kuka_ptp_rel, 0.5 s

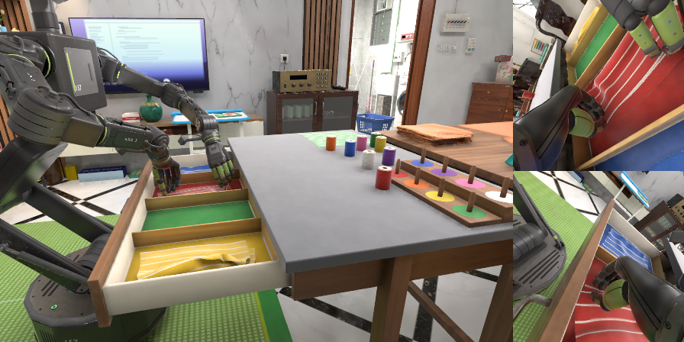R joints 60 49 -96 108 86 -42 -44, 344 -113 654, 1 -4 -100, -7 100 -4, 9, tips 14 35 124, 21 59 125, 4 58 125, -13 59 121, -28 61 109. L joints 64 13 -91 69 72 -35 -30, 534 -57 655, 25 3 -97, -15 99 0, 6, tips 15 -37 125, 20 -57 126, 4 -57 125, -13 -58 122, -27 -60 109. Torso joints 310. Base. Camera 625 -1037 1041, 3 94 -33, 100 -4 -2

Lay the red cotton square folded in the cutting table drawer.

R: PTP_REL {A1 0.21, A2 0.10, A3 0.10, A4 0.29, A5 0.00, A6 -0.21, A7 0.24}
R: GRIP(9.8)
R: SET_thumb({thumb_x 1.2, thumb_y 0.4, thumb_z 0.1})
R: SET_index({index_x 0.3, index_y 1.1, index_z 0.0})
R: SET_middle({middle_x 0.0, middle_y 1.0, middle_z 0.0})
R: SET_ring({ring_x 0.0, ring_y 1.0, ring_z 0.0})
R: SET_little({little_x 0.0, little_y 1.0, little_z 0.0})
L: PTP_REL {A1 -0.01, A2 -0.42, A3 0.26, A4 -1.10, A5 0.92, A6 -0.02, A7 -1.26}
L: GRIP(6.3)
L: SET_index({index_x 0.7, index_y 1.2, index_z -0.8})
